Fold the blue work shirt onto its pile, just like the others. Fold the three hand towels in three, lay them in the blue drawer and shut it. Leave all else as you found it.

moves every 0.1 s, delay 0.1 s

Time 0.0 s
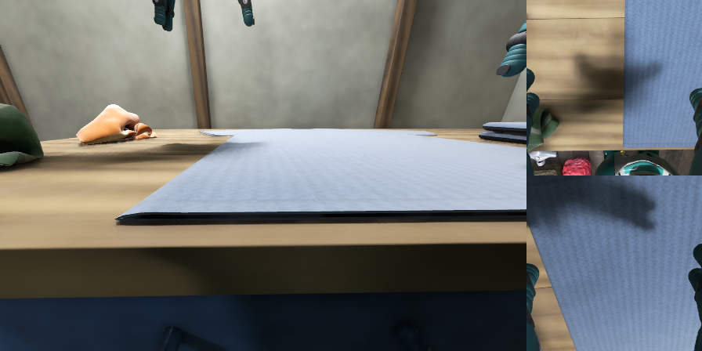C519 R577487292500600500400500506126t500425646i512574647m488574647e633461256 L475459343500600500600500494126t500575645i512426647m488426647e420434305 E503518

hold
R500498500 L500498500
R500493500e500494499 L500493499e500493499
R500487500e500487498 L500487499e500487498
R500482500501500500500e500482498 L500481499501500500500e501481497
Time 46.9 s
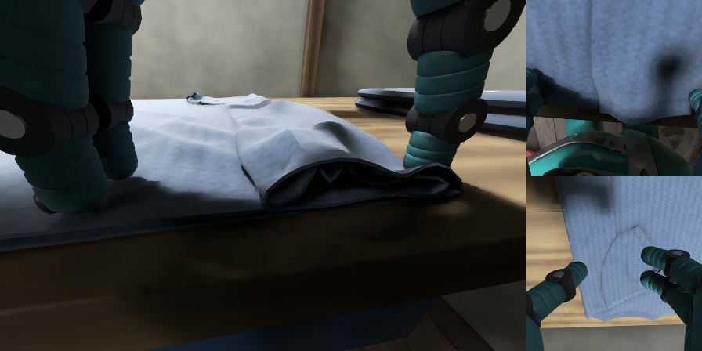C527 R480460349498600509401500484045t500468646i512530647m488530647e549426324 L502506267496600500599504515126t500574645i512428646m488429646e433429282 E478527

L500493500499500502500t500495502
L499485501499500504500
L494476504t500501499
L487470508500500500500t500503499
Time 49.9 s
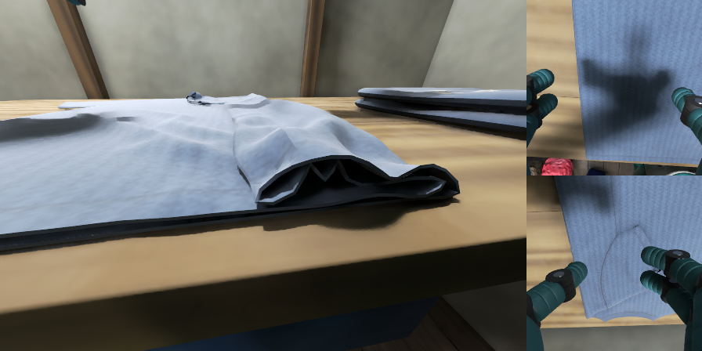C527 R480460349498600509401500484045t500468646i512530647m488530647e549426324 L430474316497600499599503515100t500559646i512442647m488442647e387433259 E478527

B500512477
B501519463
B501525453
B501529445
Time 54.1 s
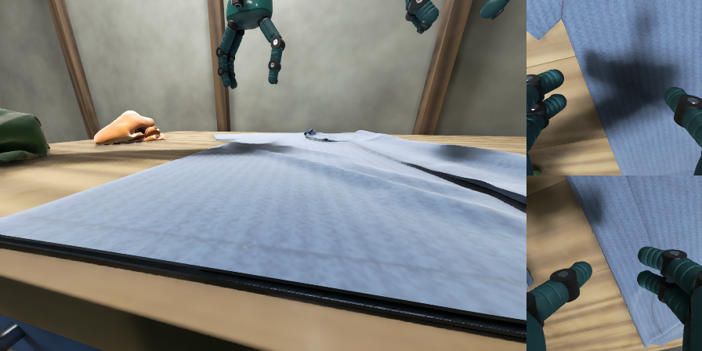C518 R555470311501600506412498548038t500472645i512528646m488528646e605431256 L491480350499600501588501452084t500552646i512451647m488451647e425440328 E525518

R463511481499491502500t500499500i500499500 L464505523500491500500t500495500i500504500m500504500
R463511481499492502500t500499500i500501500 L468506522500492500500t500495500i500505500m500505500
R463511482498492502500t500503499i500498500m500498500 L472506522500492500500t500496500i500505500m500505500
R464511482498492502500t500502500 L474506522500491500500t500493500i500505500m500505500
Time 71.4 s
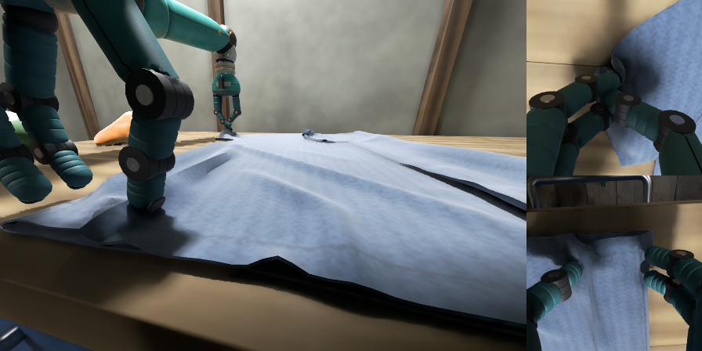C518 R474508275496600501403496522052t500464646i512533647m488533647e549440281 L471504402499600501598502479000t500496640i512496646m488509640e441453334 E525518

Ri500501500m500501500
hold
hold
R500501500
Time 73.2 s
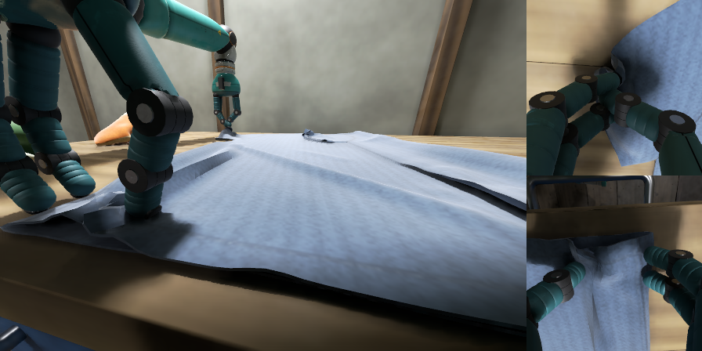C518 R473510275497600501403497522048t500467645i512532646m488532646e549441282 L471504402499600501598502479000t500496640i512496646m488509640e441454334 E525518

Rt500529490i500478494m500478494
R502502500500500501500t500528489i500477493m500477493
R502501500t500519493i500483495m500483495
R502501500t500505501i500492500m500492500
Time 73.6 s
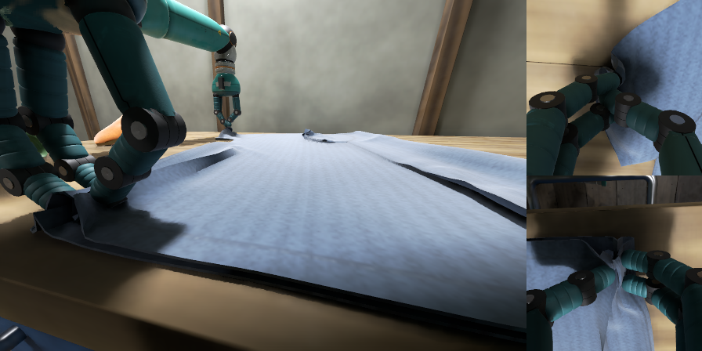C518 R474511275496600501402496521001t500494637i512511641m488511641e550441282 L471504402499600501598502479000t500496640i512496646m488509640e441454334 E525518

R502502500t500499504i500497502m500498502
R502503500t500498503i500499501m500499501
R502504500t500494503i500502501m500502501
R503504499500500501500t500491504i500505502m500505502
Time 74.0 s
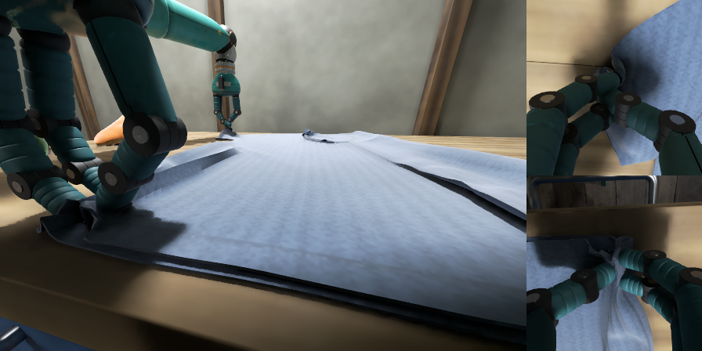C518 R475511275495600501402495521002t500492640i512511644m488511643e551442282 L471504402499600501598501479000t500496640i512496646m488509640e441454334 E525518

R504503499t500490505i500506503m500507503
R503503499500500501500t500492504m500505503
R503504499t500500501i500498500m500498500
R503504500500500501500t500510497i500490497m500490497
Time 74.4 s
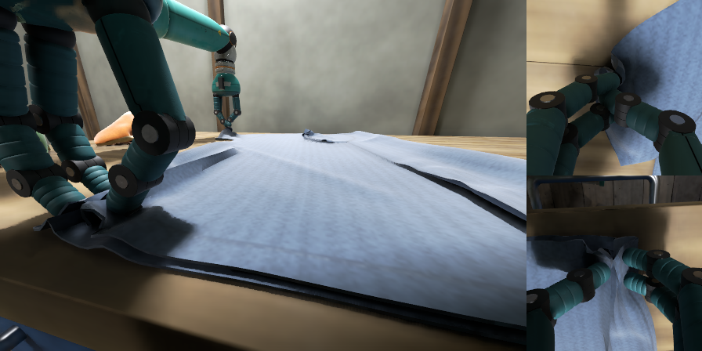C518 R476510274493600502403493522010t500488642i512515645m488515645e553442282 L471504402499600501598502479000t500496640i512496646m488509640e441454334 E525518

R503504499t500519490i500482492m500481492
R503503499500500501500t500522488i500479491m500479491
R503503499t500521488i500480491m500480491
R503503499500500501500
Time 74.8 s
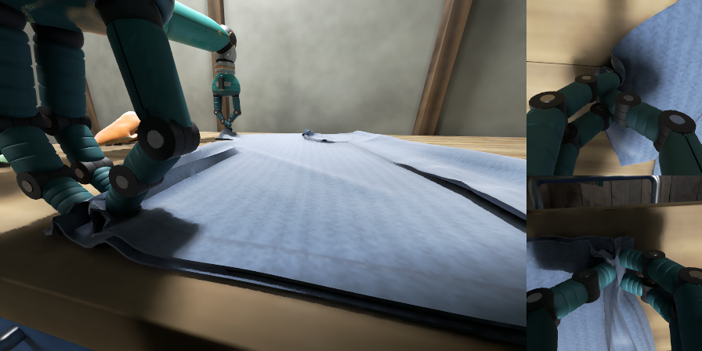C518 R477511274491600502403491522001t500493641i512511644m488511644e555442282 L471504402499600501598502479000t500496640i512496646m488509640e441454334 E525518

R503503499500500501500
hold
R502503500500500500500
hold
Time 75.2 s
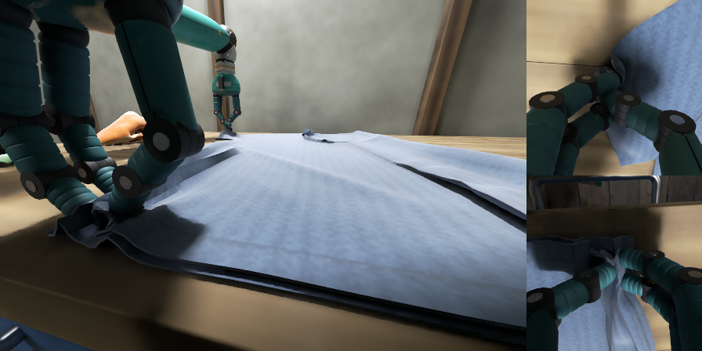C518 R477511274490599502403489522001t500493641i512511644m488511644e557442282 L471504402499600501598502479000t500496640i512496646m488509640e441454334 E525518

hold
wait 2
R501500500 L501493500501500499500
R502497500498500499500 L502484500502500498500
R502493500497500499500t500521487 L504477499502501497500
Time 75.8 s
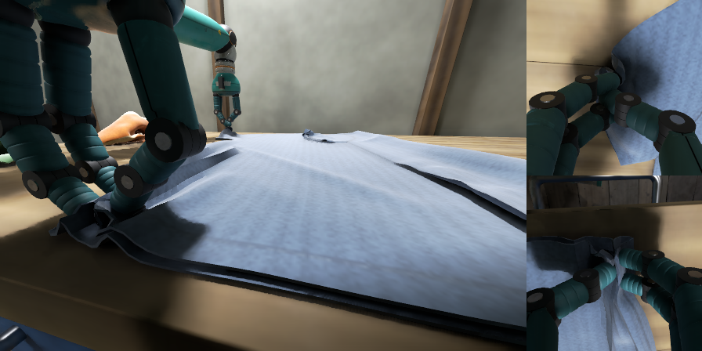C518 R478511274490599502403489522001t500493641i512510644m488511644e557442282 L471503402499600501598501479000t500496641i512496646m488509640e441453334 E525518

R501490499497500500500t500522487m500479490 L508473498503501497500
R502489499497501500500i500480490 L512473497503500497500
R503490500498501499500 L516475496503500497500
R504492500498500499500 L520478495503500498500
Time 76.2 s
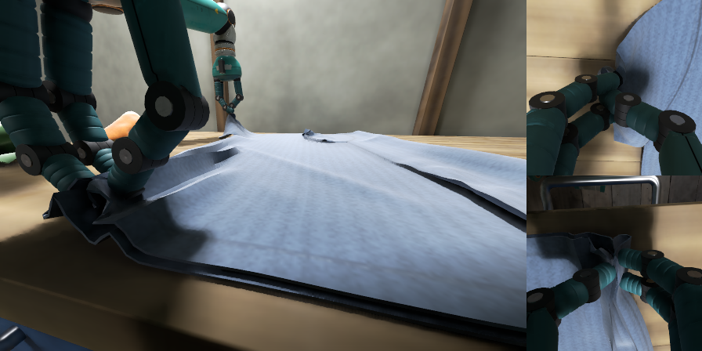C518 R478507274490600498403491523001t500493642i512510645m488511645e558442282 L474492401504600505598498478000t500496640i512496646m488509640e439448333 E525518

R504493499498500500500 L523480494503500498500
R505493499497500500500 L525482494502500498500
R505494499 L526484494502500498500
R505495499498500499500 L527486493502500498500
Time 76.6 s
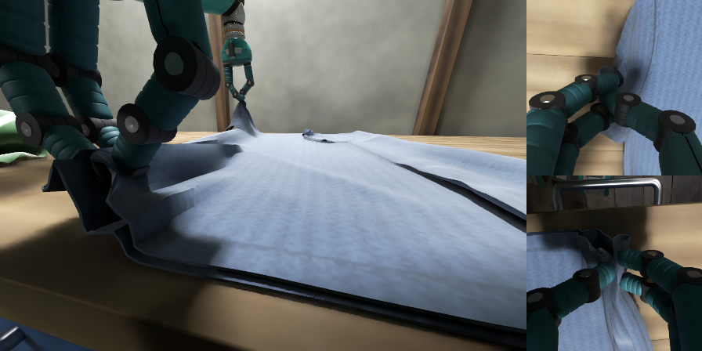C518 R480503273491599495403492523001t500493642i512510645m488511645e560441281 L484483399507599510597495478000t500496640i512496646m488509640e442444332 E525518

R505495499498500499500 L527488493503500498500i500524486
R505495499498500500500 L528490493503500498500t500486489i500512493m500510494
R500500500500500500500 L499501500500500500500t500486490
Lt500485490i500512494m500512494
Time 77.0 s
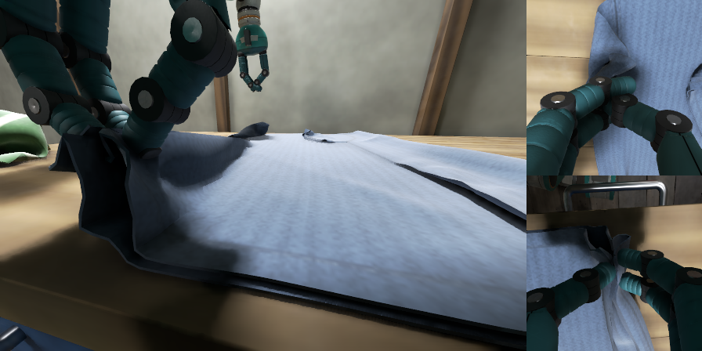C518 R482501273492599492403494523001t500493642i512510645m488511645e562441281 L496477396510599514597493478000t500491638i512509640m488509640e447442332 E525518

Lt500515508i500487506m500488506
Lm500488506
L501499500i500488505
hold
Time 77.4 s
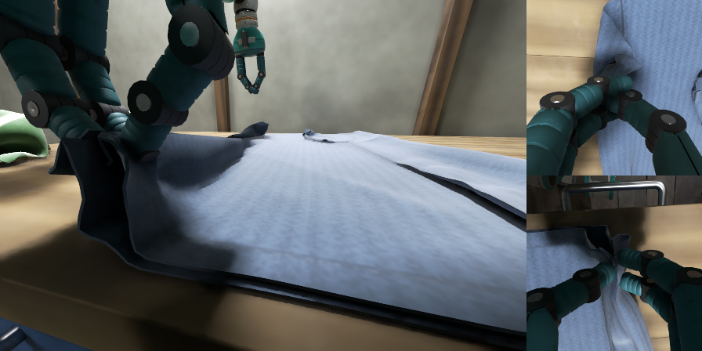C518 R482502273492599493403494523001t500493642i512510645m488511645e561441281 L493479397509599513597494478000t500493639i512506643m488505643e445442332 E525518

L499501501500500501500t500516508i500490504m500490504
L498503502t500519508i500486504m500486504
L497505504499500502500t500515506
L496508507499500504500t500523506i500477504m500478504
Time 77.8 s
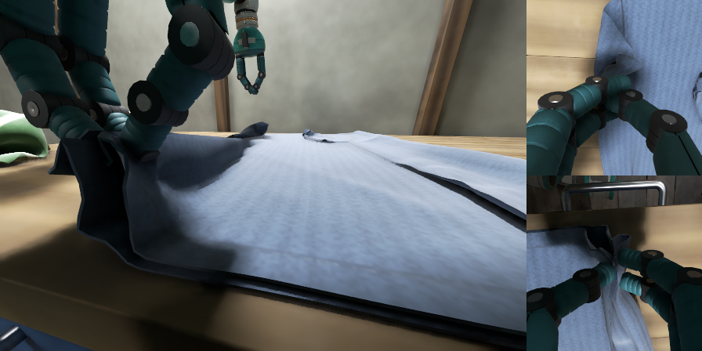C518 R482502273492599493403494523001t500493642i512510645m488511645e561441281 L493479397508599513597495478000t500493640i512505643m488504643e446442332 E525518

L497509508500500504500t500518507i500486504m500486504
L497509507500500503500t500525507i500479504m500478505
L497510506500500502500t500519508i500487505m500486505
L497511506t500526508i500478506m500478506
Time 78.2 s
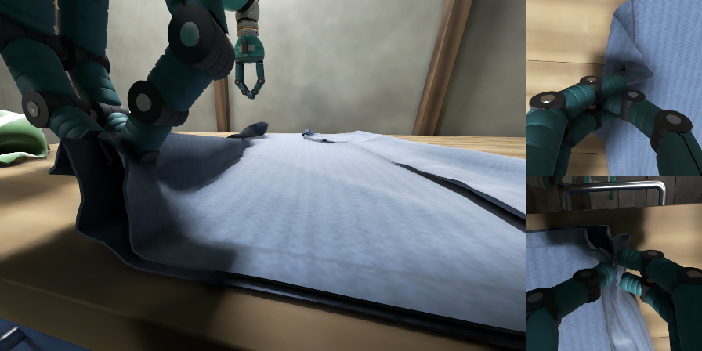C518 R482502273492599493403494523001t500493642i512510645m488511645e561441281 L491483400503599511598499478000t500494638i512502641m488502641e451444332 E525518

L497510506t500518508i500486506m500486506
L498508504t500526508i500478506m500477506
L499505502t500533508i500469506m500469506
L500502501t500537508i500460506m500460506
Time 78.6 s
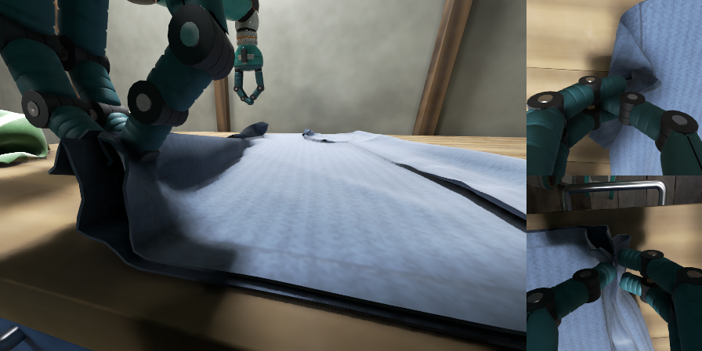C518 R482502273492599493403494523001t500493642i512510645m488511645e561441281 L490487403502599511598500478000t500495637i512502640m488502640e452446333 E525518

Lt500545510i500452508m500452508
Lt500534503i500469502m500469502
Lt500521500
hold
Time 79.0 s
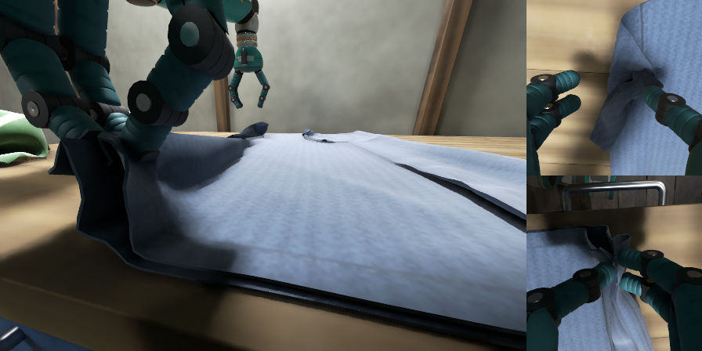C518 R482502273492599493403494523001t500493642i512510645m488511645e561441281 L490487403502599512598500478062t500538646i512459647m488459647e452446333 E525518

hold
hold
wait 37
L501500500t500499500m500501500
L506503498
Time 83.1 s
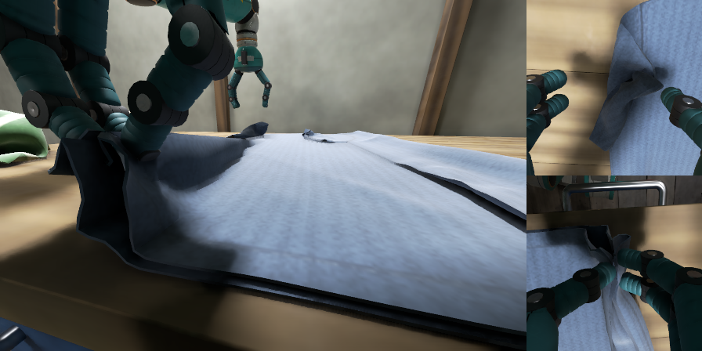C518 R482502273492599493403494523001t500493642i512510645m488511645e561441281 L490487403502599512598500478080t500549645i512453647m488452647e452446333 E525518

L512507496t500498500m500500499
L517512495t500495500i500503500m500502500
L519516495t500498500i500502500
L516519495t500495500i500504500m500504500
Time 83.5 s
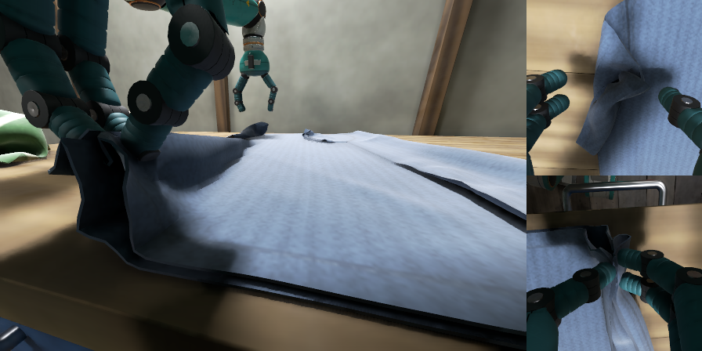C518 R482502273492599493403494523001t500493642i512510645m488511645e561441281 L495491401502599512598500478076t500546645i512453647m488453647e453447333 E525518

L512521496t500500501i500501500m500502500
L507523497t500496500i500504500m500504500
L504523498t500500499i500500499m500501500
L502519500t500501500
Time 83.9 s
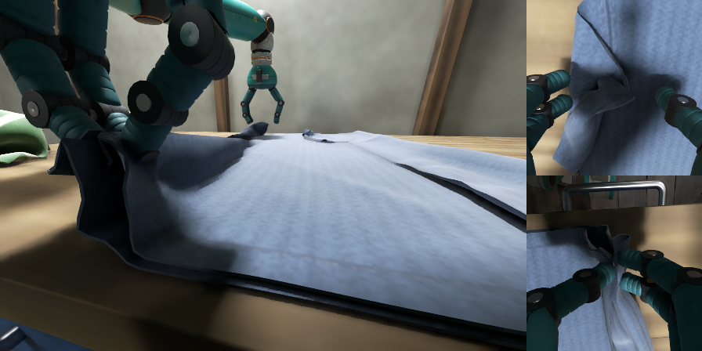C518 R482502273492599493403494523001t500493642i512510645m488511645e561441281 L500501399502599512598501478070t500544646i512456647m488456647e454452334 E525518

L501514500t500502500i500499500m500499500
L500508500
hold
hold
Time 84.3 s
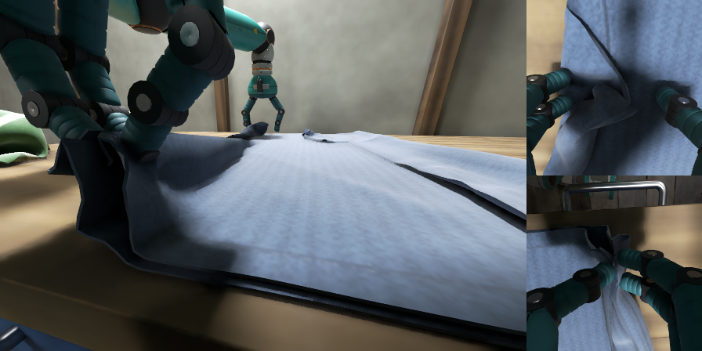C518 R482502273492599493403494523001t500493642i512510645m488511645e561441281 L500506399502599512598500478072t500545646i512456647m488456647e453455334 E525518

hold
Lt500495500i500505500m500505500
hold
Lt500495500i500505500m500505500
Lt500497500
Lt500489498i500508499m500508499
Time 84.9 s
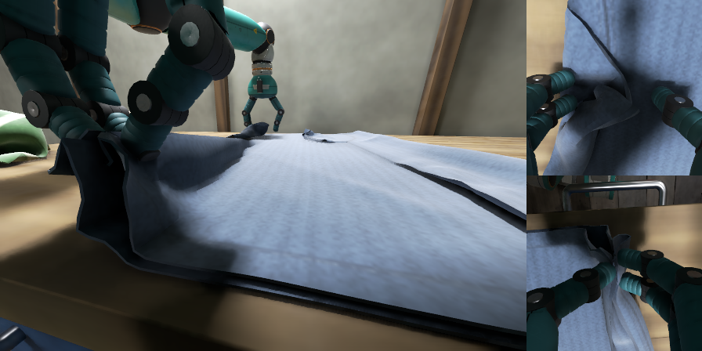C518 R482502273492599493403494523001t500493642i512510645m488511645e561441281 L500506399502599512598500478064t500541646i512460647m488460647e453455334 E525518

Lt500497500i500503500m500503500
Lt500489498i500509499m500509499
Lt500500501i500501500m500501500
Lt500488498i500509499m500509499
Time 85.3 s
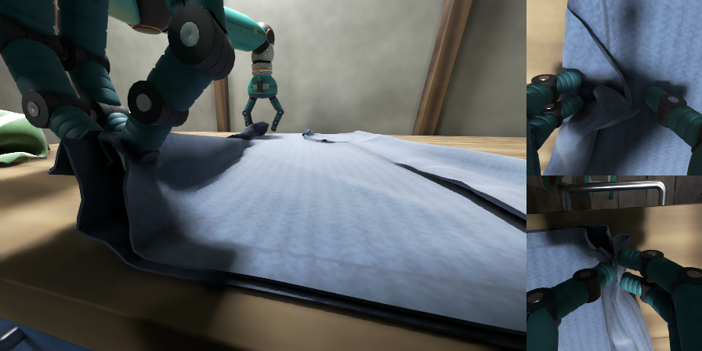C518 R482502273492599493403494523001t500493642i512510645m488511645e561441281 L500506399502599512598500478051t500534645i512465646m488466646e453455334 E525518

Lt500502501i500501501m500500501
Lt500497501i500504501m500504501
Lt500502501i500500501m500500501
Lt500493499i500505499m500505499
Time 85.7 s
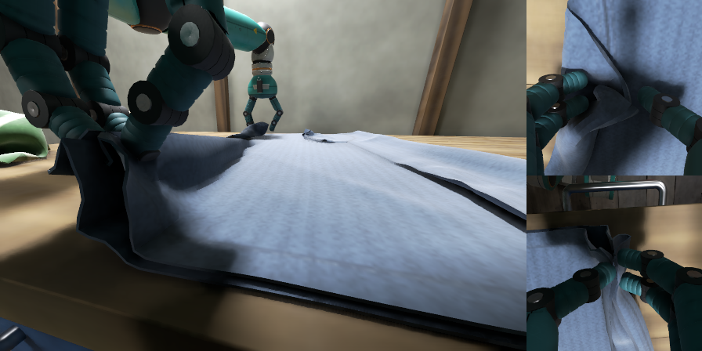C518 R482502273492599493403494523001t500493642i512510645m488511645e561441281 L500506399502599512598500478042t500529645i512470647m488470647e453455334 E525518

Lt500498500i500503500m500503500
Lt500493499i500506499m500506499
Lt500502500i500501500m500501500
Lt500492498i500506499m500506499
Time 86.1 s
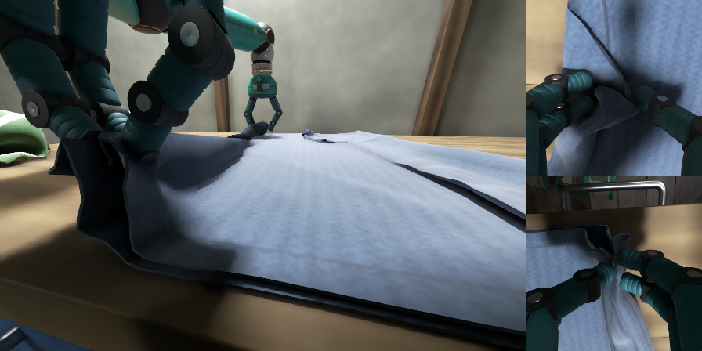C518 R482502273492599493403494523001t500493642i512510645m488511645e561441281 L500506399502599512598500478032t500524645i512475646m488475646e453455334 E525518

Lt500482494i500514496m500514496
Lt500471487i500523492m500522492
Lt500474487i500522492m500522492
Lt500482491i500517494m500517494
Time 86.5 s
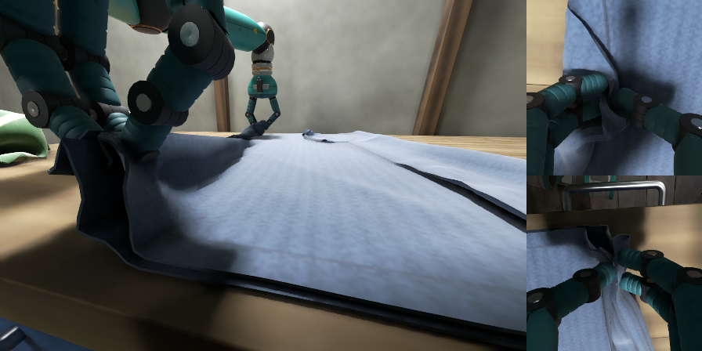C518 R482502273492599493403494523001t500493642i512510645m488511645e561441281 L500506399502599512598500478000t500504637i512491641m488489642e453455334 E525518

Lt500487494m500514495
Lt500486494i500512496m500515495
Lt500485493i500513495m500516494
Lt500484492i500514494m500517493
Lt500483491i500515493m500518492
Lt500483490i500516492m500519491
Lt500482489i500517492m500520491
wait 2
L500493499502500499500m500520490
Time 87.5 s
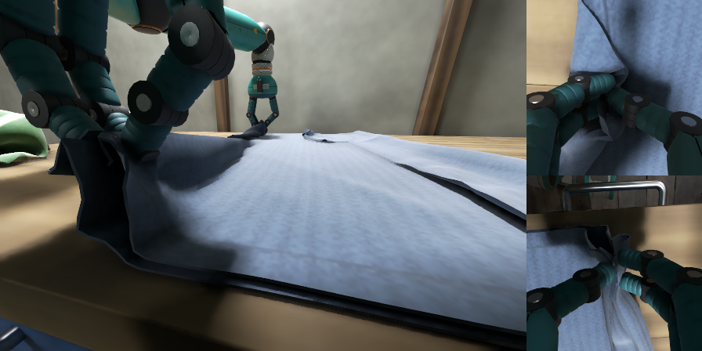C518 R482502273492599493403494523001t500493642i512510645m488511645e561441281 L500506399502599512598500478000t500503640i512493644m488490645e453455334 E525518

L500485497503500497500i500517491
R501499500 L500477496504500496500
R502499499 L502474495505500496500
R502500499500499499500 L504472495505500495500
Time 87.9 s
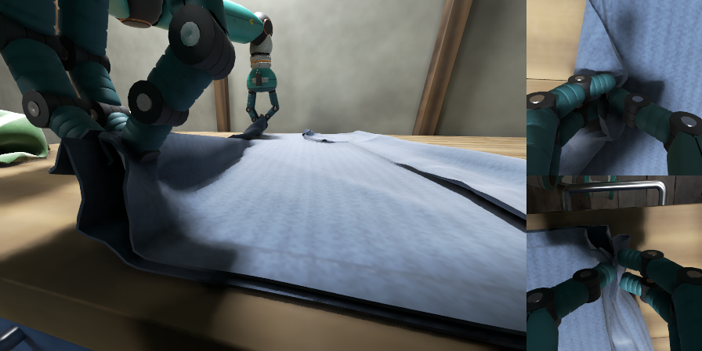C518 R482501273492599493403494523001t500493642i512510645m488511645e562441281 L501500399506599516597498478000t500503640i512493644m488490645e448452334 E525518

R502500500 L505472495505500495500
R502499500499500499500 L507472495505500496500
R503498499 L510470495504500496500
R504498499 L514471495504500496500
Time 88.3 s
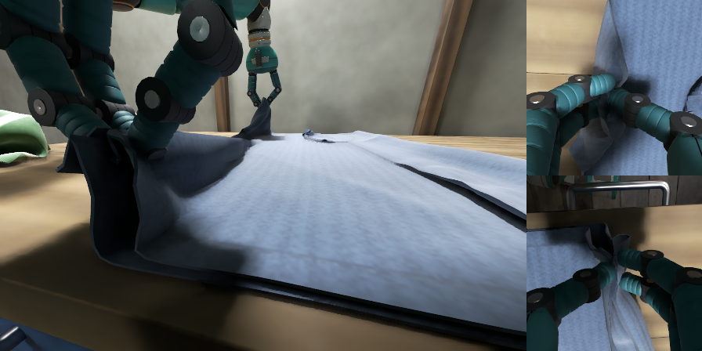C518 R483501273493599492403495522001t500493642i512510645m488511645e562441281 L503488396512596524597493477000t500503640i512493644m488490645e442447333 E525518

R505498499499500499500 L517473494505501496500
R505498499 L519480493505501496500
R504499499 L520486493504500496500
R504500499499500500500 L522494493502500497500
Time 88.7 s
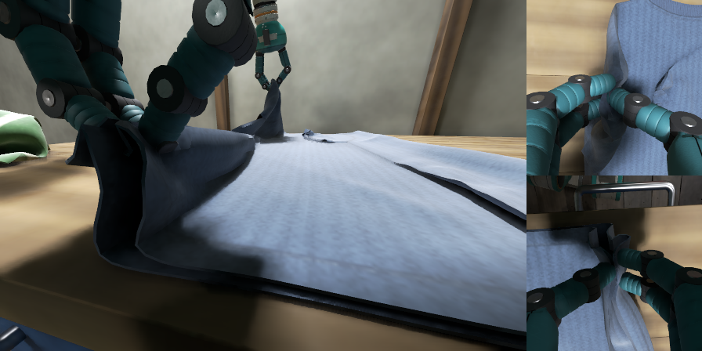C518 R485500272494599491403496523001t500493642i512510645m488511645e563440281 L510476394519593530596489476000t500503640i512493644m488490645e443443332 E525518

R505500499 L524500494501500497500t500481488
R506501499499500499500 L527503494
R505501499 L529504493501500498500
R505502499499499499500 L530505492
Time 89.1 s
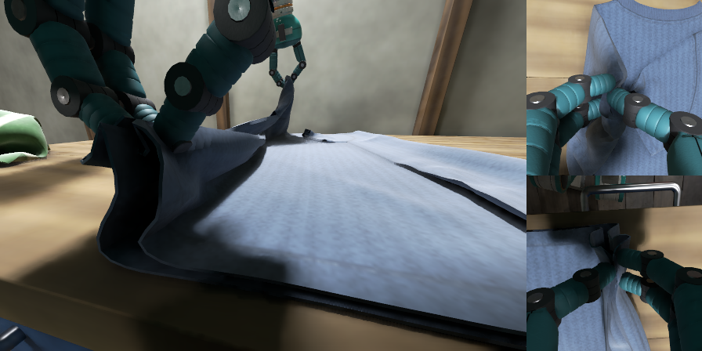C518 R487500272494599490403497523001t500493642i512510645m488510645e565441281 L521475391522592532596485476000t500503640i512493644m488490645e448443332 E525518

R505502499 L528507493500501498500e518500499
R506502499 L527508494
R505502499499500499500 L525509494
R505503499 L524513495
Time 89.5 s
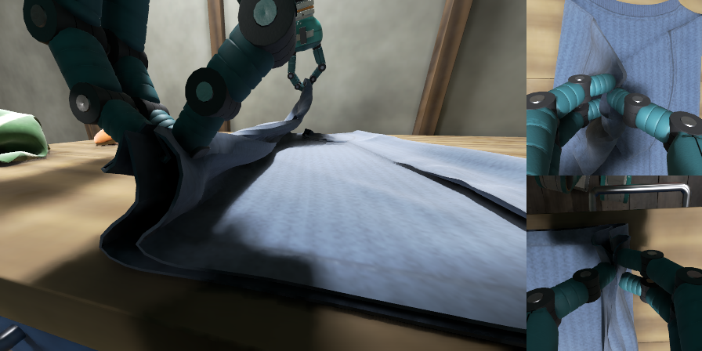C518 R490501271495599489402498522001t500492642i512510645m488510645e567441281 L533478388525591532595483475000t500503640i512493644m488490645e457443331 E525518

R505504499 L523517496499500500500
R504505499 L522520495499500501500
R504505499499500499500 L521521495499500501500
R504505499 L520522496
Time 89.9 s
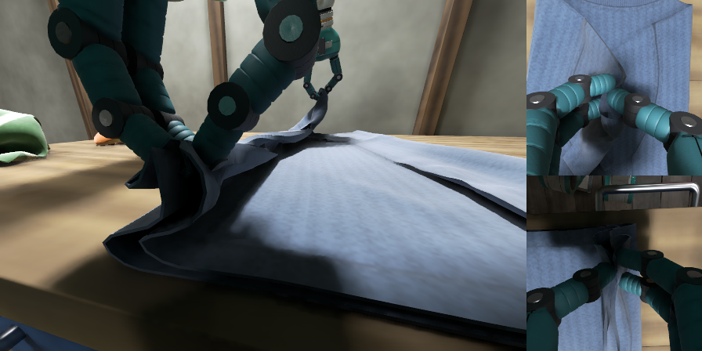C518 R492503271496599488402499522001t500492642i512510645m488510645e568442281 L544485386524592531595484475000t500503640i512493644m488490645e466446331 E525518

R503505500 L519523496499500501500
R503506500 L518523496
R503506499 L517522497499500501500
R503505499 L515523497
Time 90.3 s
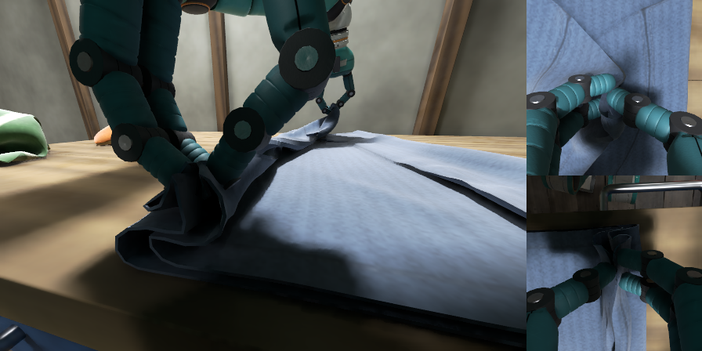C518 R493505271497599487402500522001t500492642i512510645m488510645e569444281 L552495384523593530596484475000t500503640i512493644m488490645e474451329 E525518

R503505500 L514523498499500501500
R502505500 L511519499
L508514498499500500500
R500502500 L503507499
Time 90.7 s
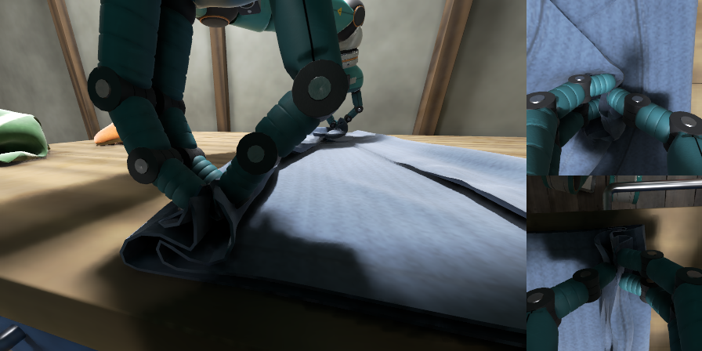C518 R494507270497599487402500522001t500492642i512510645m488510645e571445281 L558504383521593528596486475000t500503640i512493644m488490645e482456327 E525518

hold
hold
R500500499
hold
R501499500t500517491i500485493m500484493
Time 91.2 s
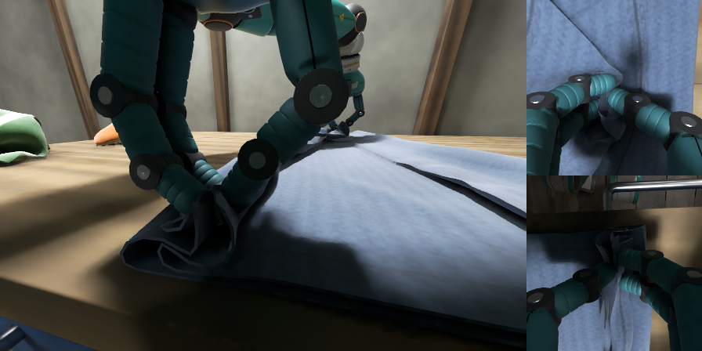C518 R494508270497599487402500522001t500492642i512510644m488510645e571446281 L559506382522594528596485476000t500503640i512493644m488490645e483457327 E525518

R503498500t500502499i500497499m500496499
R505497499t500484503i500513502m500513502
R507496498t500489504i500508502m500507502e507495497
R508493498t500480503i500516502m500516501e508493496
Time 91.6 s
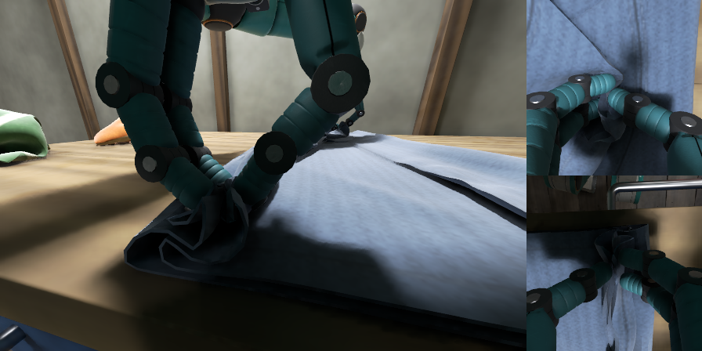C518 R496507270497599487402500522011t500486644i512514646m488515646e572445281 L559506382522594528596485476000t500503640i512493644m488490645e483457327 E525518

R508489499t500494501i500505500m500505500e508493496
R507483499t500490500i500510500m500510500e507492496
R506479500t500498500i500503500m500503500e507489495
R508479500t500491500i500510500m500510500e508489494
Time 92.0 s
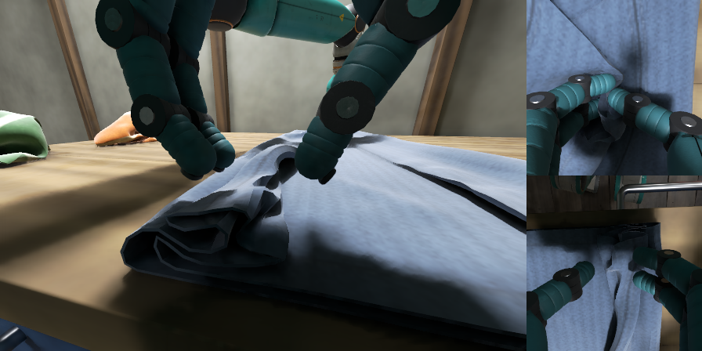C518 R499502269497599487402500522032t500474646i512524646m488524647e575442279 L559506382522594528596485476000t500503640i512493644m488490645e483457326 E525518

R511480501t500498500i500503500m500503500e511491493
R514481501t500493500i500507500m500507500e513491492
R515482501t500497500i500503500m500503500
R516484501t500495500i500505500m500505500
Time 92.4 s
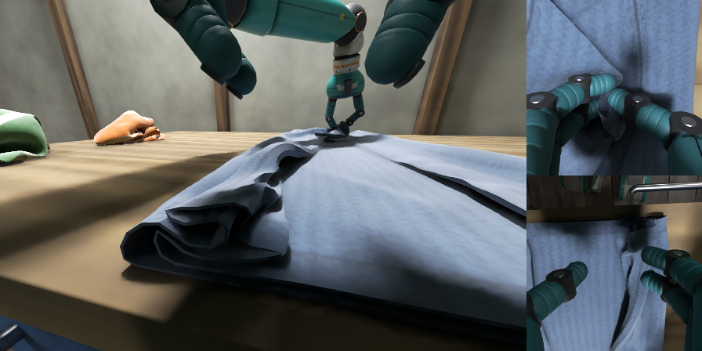C518 R504492270497599487402500522047t500467646i512531647m488532647e580437276 L559506382522594528596485476000t500503640i512493644m488490645e483457327 E525518

R516486502i500503500m500503500
R516487503500499500500t500495500i500505500m500505500
R516488503501497500500t500497500i500503500m500503500
R517489504503496499500t500495500i500506500m500506500
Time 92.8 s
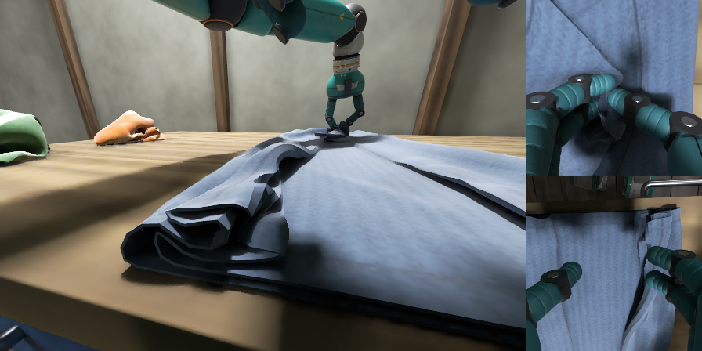C518 R511486271496599487402499521056t500463646i512536647m488536647e587435272 L559506382522594528596485476000t500503640i512493644m488490645e483456327 E525518

R518489505503497499500t500497500i500503500m500503500
R518489505503497499500t500494500i500506500m500506500
R519490505502496499500t500497500i500503500m500503500
R519491506502496499500t500494500i500507500m500506500
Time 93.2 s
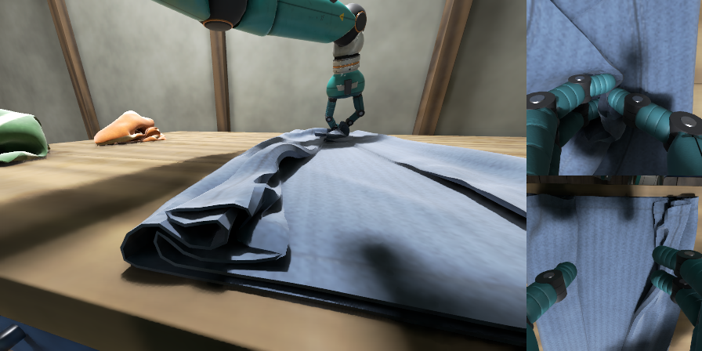C518 R519481273498600492401500515066t500458646i512541647m488541647e593434268 L559506382522594528596485476000t500503640i512493644m488490645e483457327 E525518

R519491508503497500500t500497500i500503500m500503500
R520491508503497500500t500494500i500507500m500507500
R521492508503497499500t500497500i500503500m500503500e515498488
R521494510503496499500t500494500i500507500m500507500e514499488
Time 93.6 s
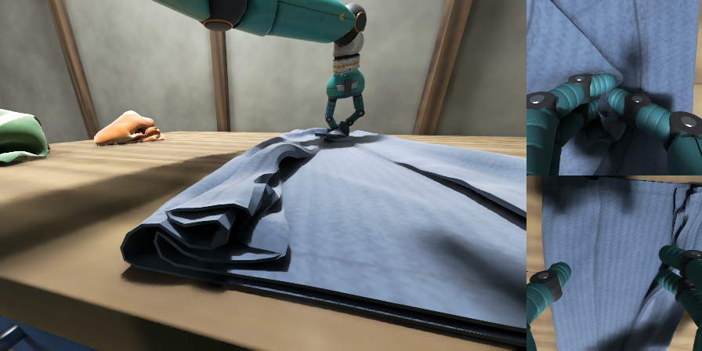C518 R528477276499600496400499510076t500453646i512546647m488546647e599435263 L559506382522594528596485476000t500503640i512493644m488490645e483457327 E525518

R521495510502496499500t500497500i500503500m500503500
R518496508502498499500t500495500i500505500m500505500
R512497506502499500500
R506499503501499500500
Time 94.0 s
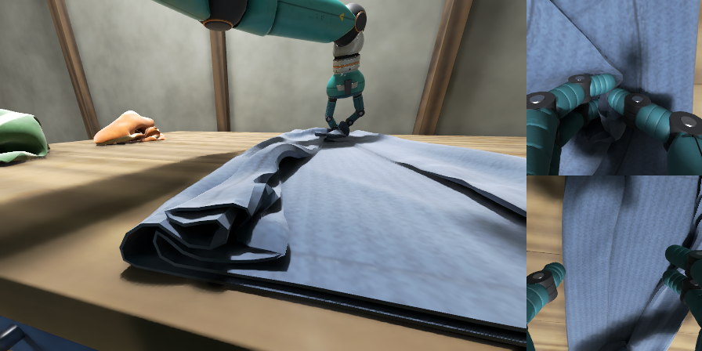C518 R537475280500600499400500506086t500448646i512551647m488551647e605435259 L559506382522594528596485476000t500503640i512493644m488490645e483456327 E525518

hold
hold
R501500501
R501500502 L501500499t500487493i500512494m500515493
R502499503500499499500 L503500499t500507501i500496500m500498499
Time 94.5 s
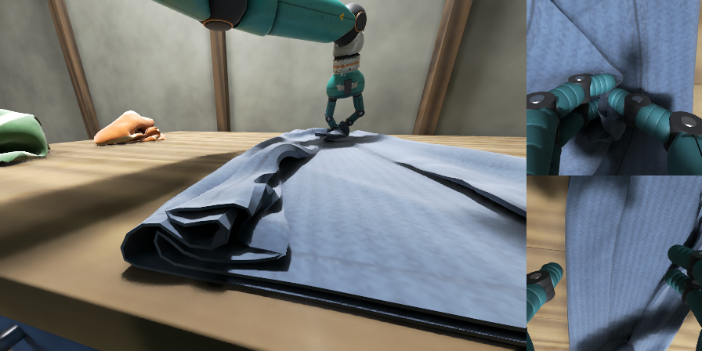C518 R538474281500600500400500505089t500446646i512553647m488552647e606435258 L559506382522594528596485476000t500503640i512493644m488490645e483456327 E525518

R502499505t500499500i500501500m500501500 L504498499t500513505i500492503m500494502
R503498507501500500500e501496497 L504494499t500524505i500481503m500484502
R505498508503500500500t500497500i500503500m500503500e502493494 L503490499t500516505i500489503m500491503
R508496509505500499500 L501482498t500515502i500487501m500488501
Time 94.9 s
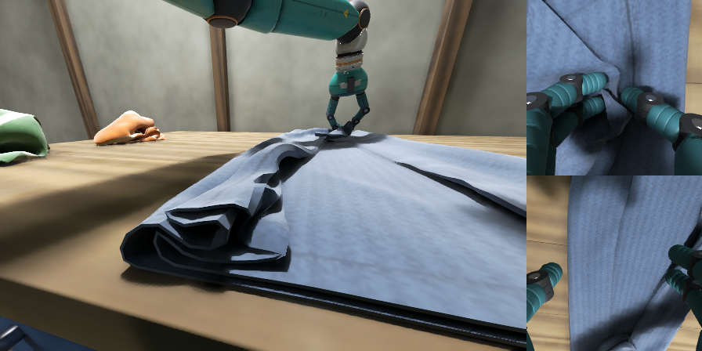C518 R539474283500600501400500504090t500446646i512553647m488553647e606435258 L561504382522594528596485476020t500519645i512482646m488481646e485456326 E525518

R509495510506500498500t500497500i500503500m500504500 L500476497t500503500i500497500m500497500
R509495509505500499500 L497475498500499501500t500509500i500490500m500490500
R509496507504500499500t500497500i500503500m500503500 L492478498t500502500i500497500m500497500
R508496506504500499500 L488479497500500501500t500510500i500490500m500490500
